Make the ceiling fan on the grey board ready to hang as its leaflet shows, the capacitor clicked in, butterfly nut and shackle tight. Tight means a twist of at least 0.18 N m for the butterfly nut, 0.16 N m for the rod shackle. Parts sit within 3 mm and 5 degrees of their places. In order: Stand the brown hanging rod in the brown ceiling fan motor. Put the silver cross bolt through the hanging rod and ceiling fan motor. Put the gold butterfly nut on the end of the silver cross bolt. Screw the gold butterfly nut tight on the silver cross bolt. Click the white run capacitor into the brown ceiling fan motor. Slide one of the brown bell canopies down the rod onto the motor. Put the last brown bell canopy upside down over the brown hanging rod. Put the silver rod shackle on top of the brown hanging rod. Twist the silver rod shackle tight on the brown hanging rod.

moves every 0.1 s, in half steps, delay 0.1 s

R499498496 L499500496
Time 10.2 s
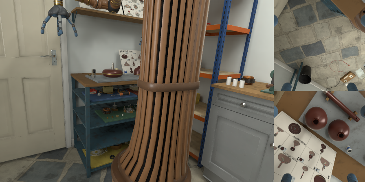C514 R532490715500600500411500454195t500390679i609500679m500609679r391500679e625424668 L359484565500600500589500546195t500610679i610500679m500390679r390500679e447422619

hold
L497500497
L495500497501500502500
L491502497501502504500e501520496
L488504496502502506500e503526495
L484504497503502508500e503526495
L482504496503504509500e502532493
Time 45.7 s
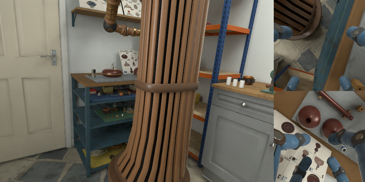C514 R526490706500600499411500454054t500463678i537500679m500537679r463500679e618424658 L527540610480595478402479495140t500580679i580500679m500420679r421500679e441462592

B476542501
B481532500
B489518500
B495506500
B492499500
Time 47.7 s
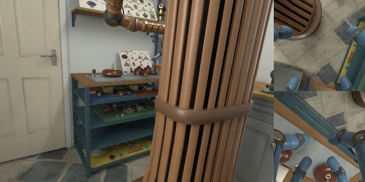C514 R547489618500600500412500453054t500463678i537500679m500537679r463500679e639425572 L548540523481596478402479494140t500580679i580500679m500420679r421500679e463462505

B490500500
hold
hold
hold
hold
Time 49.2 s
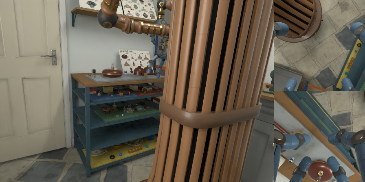C514 R541488610499599516419508442054t500463678i537500679m500537679r463500679e641424568 L540543511483596477403479488163t500592679i591500679m500409679r409500680e454466492

R430490469534468501500 L414528445500484500500t500512500i513500500m500487500r487500500e418512437
R432488468535468503500 L413528447498486501500t500506500r494500500
R435490469537470502500e470490512 L415528448499486503500t500502500m500498500r498500500
R437492470536470501500 L417528448499486503500
R440492474532472502500 L415526446498486501500
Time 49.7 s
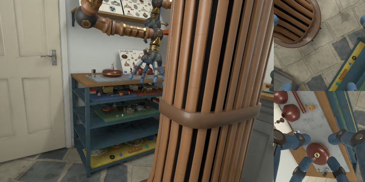C514 R522486603488588546439530427054t500463678i537500679m500537679r463500679e634421571 L516551497487596475406480474195t500609679i610500679m500390679r390500679e431469474

R447492475528474503500 L413524447498484501500
R461494479522480501500 L411526448498484501500
R475494483515486501500 L414528451499486503500
R487496492 L423526454499488503500e449476435
R496498495503498501500 L432522460500488500500e457476441
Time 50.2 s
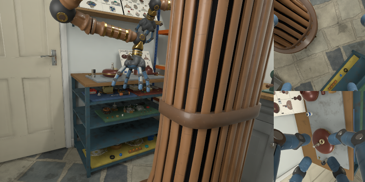C514 R509484599476575562455548425054t500463678i537500679m500537679r463500679e628420573 L493559482490596473410480460195t500610679i610500679m500390679r390500679e412467451

R501500497 L447516467500490500500
L463510477498494501500
L483506487
hold
hold
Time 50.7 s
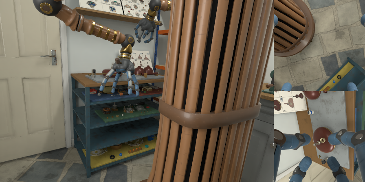C514 R508484598475574562455548425054t500463678i537500679m500537679r463500679e628421573 L480563475492596472414480454195t500610679i610500679m500390679r390500679e404462439

hold
L499498498
hold
hold
R503498497
hold
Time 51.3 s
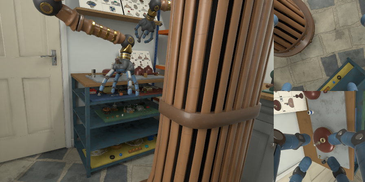C514 R508484598475574562455548425054t500463678i537500679m500537679r463500679e628421573 L480563475492596472414479454195t500610679i610500679m500390679r390500679e404462439

hold
hold
R499498498e497518497
Re501548489
Re502568482
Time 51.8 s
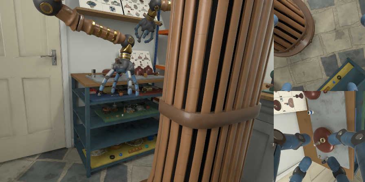C514 R508483598475574562455548425054t500463678i537500679m500537679r463500679e628422572 L480563475492596472414479454195t500610679i610500679m500390679r390500679e404462439

Re501576478
Re498576475
Re495578472
Re492574471
Re488572470
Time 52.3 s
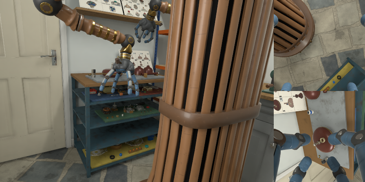C514 R509484598475575562455548424054t500463678i537500679m500537679r463500679e629442566 L480563475492596472414479454195t500610679i610500679m500390679r390500679e404462439

Re485570469
Re484568465
Re482566464
Re477564463
Re475562462
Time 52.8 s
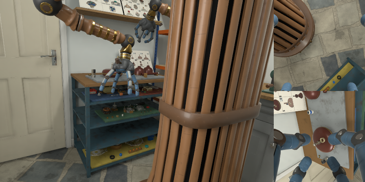C514 R509484598475575562455548424054t500463678i537500679m500537679r463500679e626461557 L480563475492596472414479454195t500610679i610500679m500390679r390500679e404462439

Re475558462
Re472556461
Re470554460
Re468550460
R501498497e467546458
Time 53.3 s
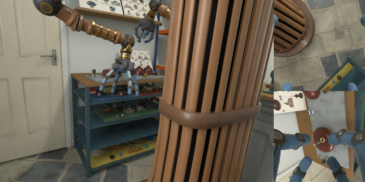C514 R508484598475575562455548424054t500463678i537500679m500537679r463500679e619477546 L480563475492596472414479454195t500610679i610500679m500390679r390500679e404462439

Re465544459
Re463542460
Re463538460
Re464534461
Re464530461
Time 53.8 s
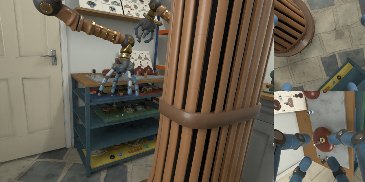C514 R508483598475574562455548424054t500463678i537500679m500537679r463500679e610489534 L480563475492596472414479454195t500610679i610500679m500390679r390500679e404462439

Re464528461
Re465526463
Re465522465
Re466520467
Re466518469
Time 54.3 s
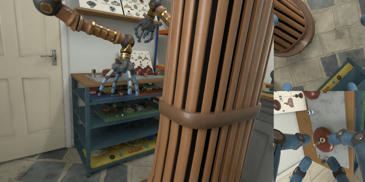C514 R508483598475574562455548424054t500463678i537500679m500537679r463500679e601497524 L480563475492596472414479454195t500610679i610500679m500390679r390500679e404462439

Re469516470
Re470512472
Re470512472
Re473510475
Re473508477
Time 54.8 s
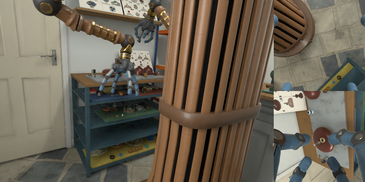C514 R508484598475574562455548424054t500463678i537500679m500537679r463500679e592501515 L480563475492596472414479454195t500610679i610500679m500390679r390500679e404462439

Re473506477
Re476506479
Re477506480
Re477504482
Re477504482
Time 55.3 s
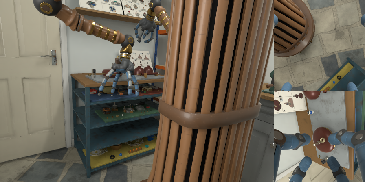C514 R508484598475574562455548424054t500463678i537500679m500537679r463500679e586503509 L480563475492596472414479454195t500610679i610500679m500390679r390500679e404462439

Re478502484
Re480502484
hold
hold
hold
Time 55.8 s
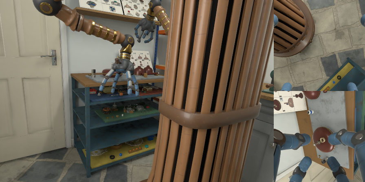C514 R508484598475574562455548425054t500463678i537500679m500537679r463500679e581504504 L479563475492596472414479454195t500610679i610500679m500390679r390500679e404462439

R511518490
R518538479
R528558465
R536572456
R539580453
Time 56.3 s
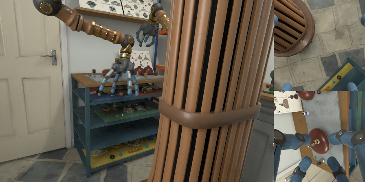C514 R513494593475574562455548425054t500463678i537500679m500537679r463500679e585508495 L480563475492596472414479454195t500610679i610500679m500390679r390500679e404462439

R539584453
R541584452
R545582453
R543586452
R540590449
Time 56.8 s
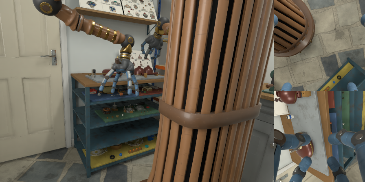C514 R524517580475574562455548425054t500463678i537500679m500537679r463500679e596513466 L480563475492596472414479454195t500610679i610500679m500390679r390500679e404462439

R542590448
R542586450
R545584453500502500500
R552582459
R560576465500502500500
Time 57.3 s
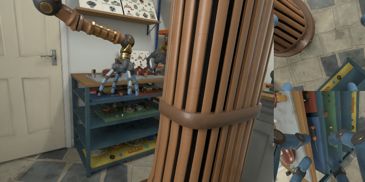C514 R535541567475574562455548425054t500463678i537500679m500537679r463500679e606509439 L480563475492596472414479454195t500610679i610500679m500390679r390500679e404462439

R566568471500504500500
R573564478498504501500
R579560484498506501500
R585556490500506500500
R589552493499506498500
